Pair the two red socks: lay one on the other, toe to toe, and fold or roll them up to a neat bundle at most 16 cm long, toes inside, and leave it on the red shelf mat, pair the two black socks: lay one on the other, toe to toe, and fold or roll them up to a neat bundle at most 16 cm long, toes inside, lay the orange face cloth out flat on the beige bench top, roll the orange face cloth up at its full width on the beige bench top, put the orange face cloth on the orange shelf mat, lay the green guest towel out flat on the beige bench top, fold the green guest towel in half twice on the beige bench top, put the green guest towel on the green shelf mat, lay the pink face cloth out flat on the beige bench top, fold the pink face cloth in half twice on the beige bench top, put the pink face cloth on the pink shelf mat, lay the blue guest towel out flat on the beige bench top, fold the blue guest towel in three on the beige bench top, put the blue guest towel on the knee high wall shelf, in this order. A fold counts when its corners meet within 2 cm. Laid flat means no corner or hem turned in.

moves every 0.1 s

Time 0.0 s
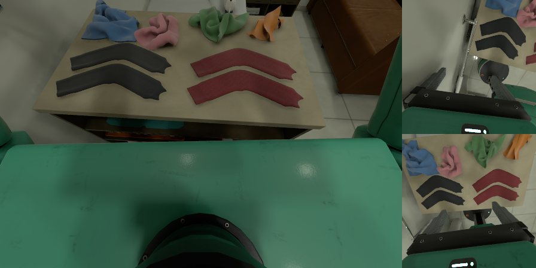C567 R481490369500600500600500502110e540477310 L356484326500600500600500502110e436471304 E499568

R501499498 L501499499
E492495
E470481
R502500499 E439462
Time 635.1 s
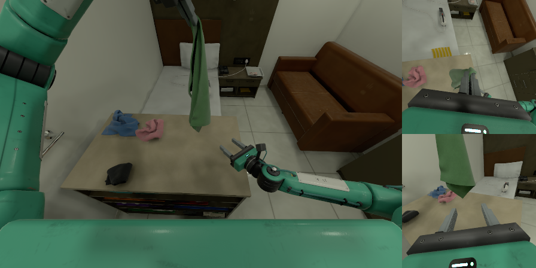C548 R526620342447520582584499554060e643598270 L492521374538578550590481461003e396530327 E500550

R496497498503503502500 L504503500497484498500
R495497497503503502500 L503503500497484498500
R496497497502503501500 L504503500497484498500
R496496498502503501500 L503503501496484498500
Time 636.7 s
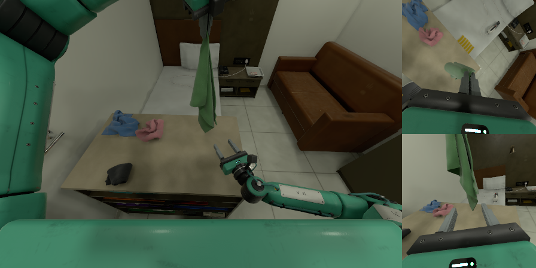C548 R520617340461504592592500539060e632615270 L500528377497586551581473552003e417512327 E500550

hold
hold
R499499499
hold
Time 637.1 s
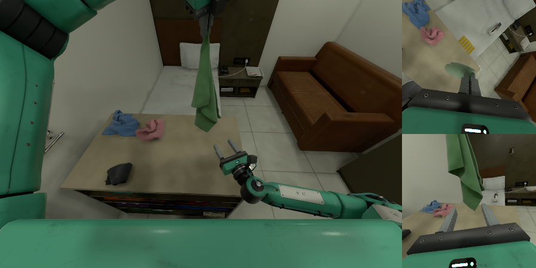C548 R520616340462504592592500538060e631616270 L500528378495586550579473555003e418511326 E500550

hold
R499500499 L499499499
L498499499500500499500
R498500499
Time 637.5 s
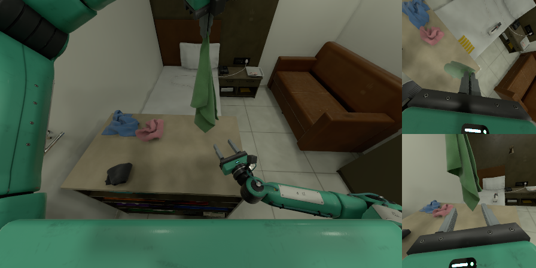C548 R520617340462504592592500538060e631616269 L500528378496586550579472554003e418511326 E500550

L498499499
hold
hold
hold
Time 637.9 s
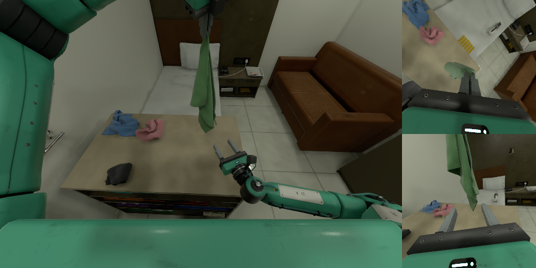C548 R520617340462504592592500538060e631616269 L500528378496586550579472554003e418511327 E500550

hold
hold
hold
hold
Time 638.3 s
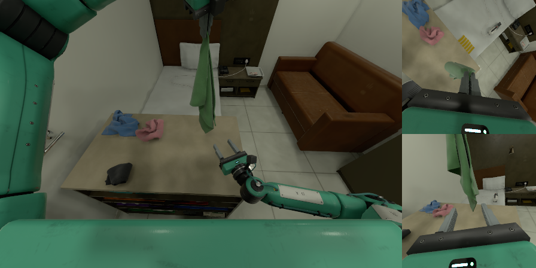C548 R520617340462504592592500538060e631616269 L500528378496586550579472554003e418511327 E500550

hold
hold
hold
hold
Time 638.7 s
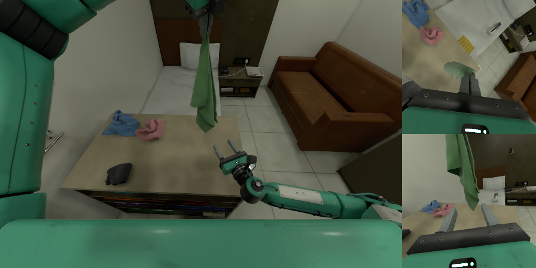C548 R520617340462504592592500538060e631616269 L500528378496586550579472554003e418511327 E500550

hold
hold
hold
hold
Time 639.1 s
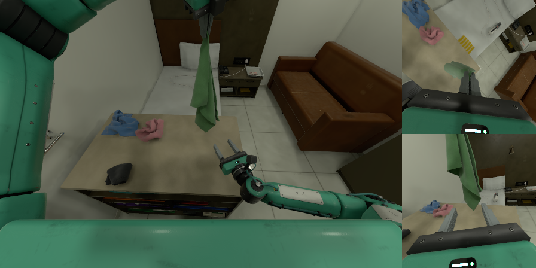C548 R520617340462504592592500538060e631616269 L500528378496586550579472554003e418511327 E500550

hold
hold
hold
hold
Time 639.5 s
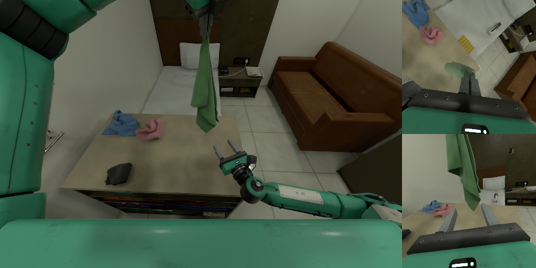C548 R520617340462504592592500538060e631616269 L500528378496586550579472554003e418511327 E500550

hold
hold
hold
hold
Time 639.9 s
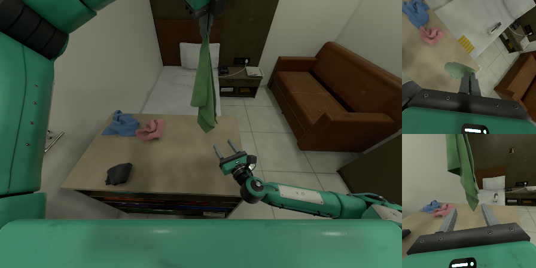C548 R520617340462504592592500538060e631616269 L500528378496586550579472554003e418511327 E500550

hold
hold
hold
hold
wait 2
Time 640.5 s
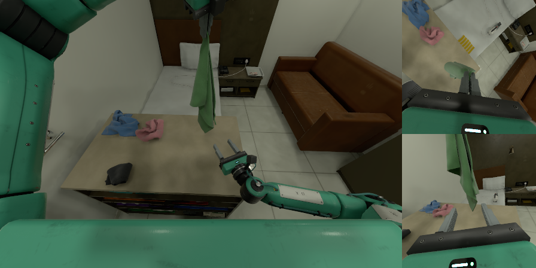C548 R520617340462504592592500538060e631616269 L500528378496586550579472554003e418511327 E500550

hold
hold
hold
hold
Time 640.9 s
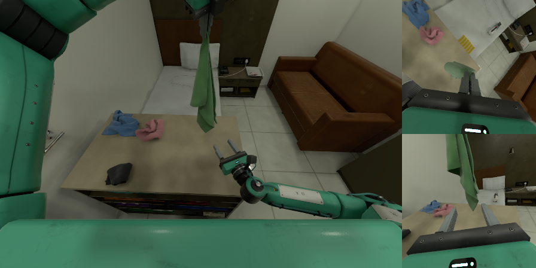C548 R520617340462504592592500538060e631616269 L500528378496586550579472554003e418511327 E500550

hold
hold
hold
hold
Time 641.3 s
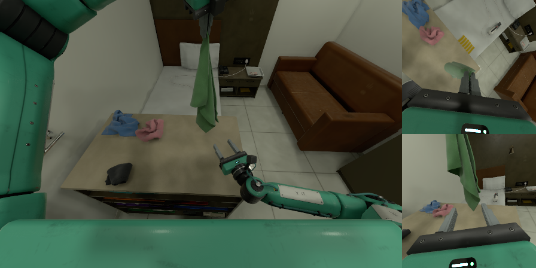C548 R520617340462504592592500538060e631616269 L500528378496586550579472554003e418511327 E500550

hold
hold
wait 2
R501499508502500501493
R503500517504499501486
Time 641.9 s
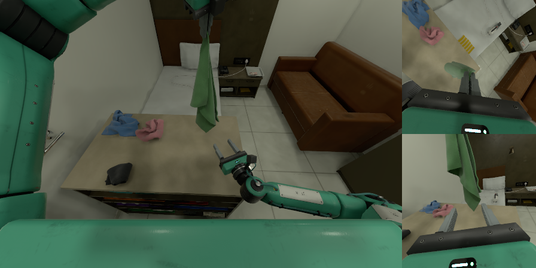C548 R520617341462502592592500538060e631616270 L500528378496586550579472554003e418511327 E500550

R504500521505499502500
R503500520504499502479e501496506
R503500519504499502500e500496507
R504500520504499502490
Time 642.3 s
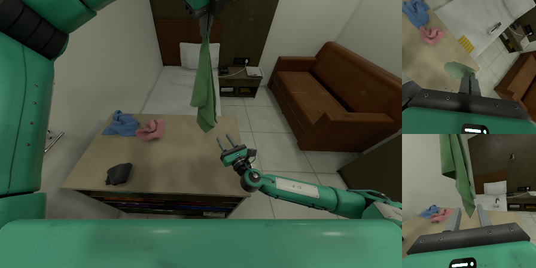C548 R521617349460496592592500540039e631614271 L500528378496586550579472554003e418511326 E500550

R504500520504499501500
R503499519505499501493
R502500519505499502500
R502500518504499502500
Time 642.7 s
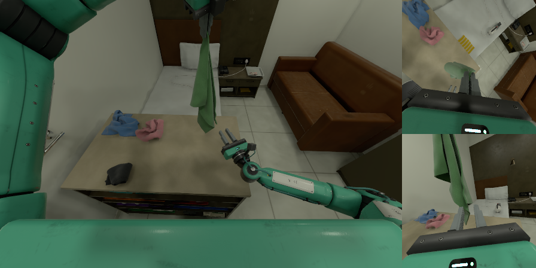C548 R523618359459488590591500541024e630615273 L500528378496586550579472554003e418511326 E500550

R502500511
hold
hold
hold
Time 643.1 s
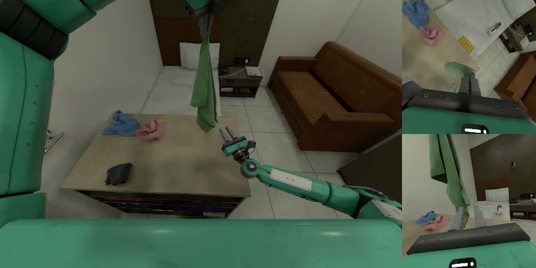C548 R524618363459486590591500542024e630615273 L500528378496586550579472554003e418511326 E500550

hold
hold
hold
hold
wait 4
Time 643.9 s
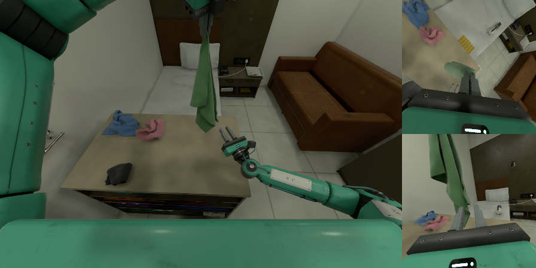C548 R524618362459486590591500542024e630615273 L500528378496586550579472554003e418511326 E500550

hold
hold
hold
hold
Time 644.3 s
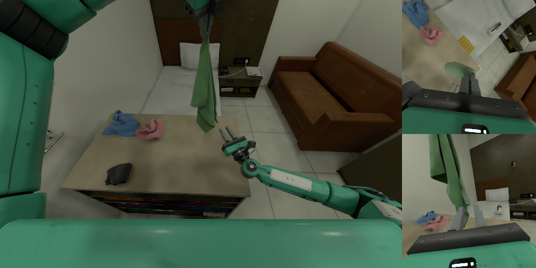C548 R524618362459486590591500542024e630615273 L500528378496586550579472554003e418511326 E500550

hold
hold
hold
hold
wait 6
